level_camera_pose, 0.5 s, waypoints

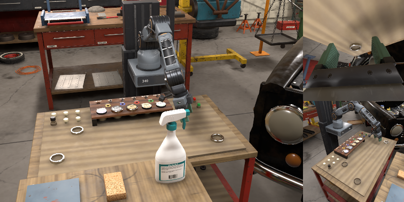R 157 733 1310, 30 95 -9, 28 0 96, 76. Base. Camera 845, 0 45 89, 100 0 0
R539683577530595491528500596076 B500500500

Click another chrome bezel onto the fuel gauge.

R569688563529590468573501569076
